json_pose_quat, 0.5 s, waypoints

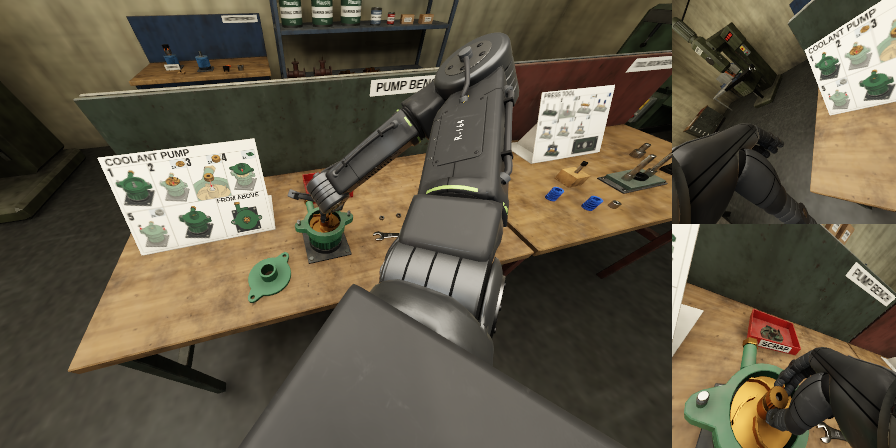R 384 -431 133, 16 6 -98, 32 -95 0, 22, tips 11 20 105, 20 55 105, 5 53 105, -8 34 48, -18 35 43. L 559 102 305, 0 0 -100, -100 0 0, 81, tips 13 10 103, 18 -89 104, 3 -90 105, -11 -90 102, -24 -88 86. Base. Head -56 48. Camera 98 -66 599, 38 -56 -74, -83 -56 0
{"right": {"position": [0.384, -0.431, 0.133], "rotation": [0.014, -0.983, -0.161, -0.086], "gripper": 0.022, "thumb": [0.011, 0.020, 0.105], "index": [0.020, 0.055, 0.105], "middle": [0.005, 0.053, 0.105], "ring": [-0.008, 0.034, 0.048], "little": [-0.018, 0.035, 0.043]}, "left": {"position": [0.559, 0.102, 0.305], "rotation": [0.000, 0.707, -0.707, -0.001], "gripper": 0.081, "thumb": [0.013, 0.010, 0.103], "index": [0.018, -0.089, 0.104], "middle": [0.003, -0.090, 0.105], "ring": [-0.011, -0.090, 0.102], "little": [-0.024, -0.088, 0.086]}, "base": [0.000, 0.000, 0.000], "head": [-0.970, 0.830]}

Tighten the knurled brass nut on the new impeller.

{"right": {"position": [0.387, -0.429, 0.133], "rotation": [0.021, -0.857, -0.513, -0.042], "gripper": 0.038, "thumb": [0.012, 0.014, 0.105], "index": [0.020, 0.064, 0.105], "middle": [0.005, 0.064, 0.105], "ring": [-0.008, 0.035, 0.052], "little": [-0.018, 0.033, 0.046]}, "left": {"rotation": [0.000, 0.707, -0.707, -0.002]}, "head": [-0.969, 0.830]}
